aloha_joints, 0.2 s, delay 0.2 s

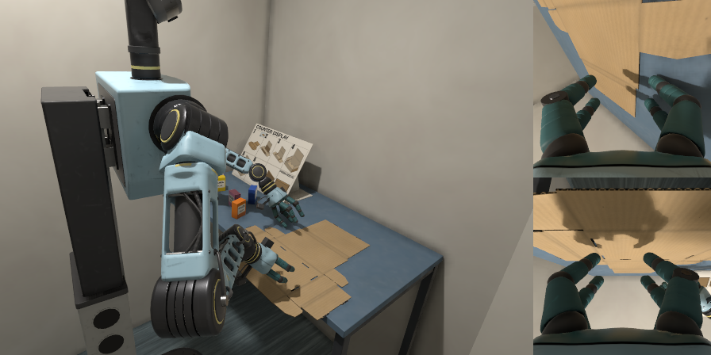R joints -28 43 -38 127 -32 -50 -24, 340 -169 860, 73 8 -68, -11 99 0, 56, tips 19 -36 132, 19 36 132, -19 36 131, -19 -36 132. L joints 46 32 -78 72 90 -26 -66, 551 45 852, 35 -64 -68, 5 74 -67, 68, tips 19 42 131, 19 -42 131, -19 -41 132, -19 42 132. Torso joints 810. Base. Camera -122 -760 1457, 51 76 -39, 84 -54 6
[0.808, 0.554, -1.362, 1.258, 1.570, -0.450, -1.148, 0.61, 0.019, 0.042, 0.131, 0.019, -0.042, 0.131, -0.019, -0.041, 0.132, -0.019, 0.042, 0.132, -0.482, 0.754, -0.661, 2.209, -0.557, -0.870, -0.424, 0.50, 0.019, -0.036, 0.132, 0.019, 0.036, 0.132, -0.019, 0.036, 0.131, -0.019, -0.036, 0.132, 0.810, 0.000, 0.000, 0.000]

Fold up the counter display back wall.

[0.813, 0.539, -1.362, 1.243, 1.570, -0.447, -1.117, 0.74, 0.019, 0.050, 0.131, 0.019, -0.050, 0.131, -0.019, -0.049, 0.132, -0.019, 0.050, 0.132, -0.550, 0.613, -0.742, 2.071, -0.824, -0.815, -0.310, 0.72, 0.019, -0.049, 0.131, 0.019, 0.049, 0.131, -0.019, 0.049, 0.130, -0.019, -0.049, 0.131, 0.810, 0.000, 0.000, 0.000]
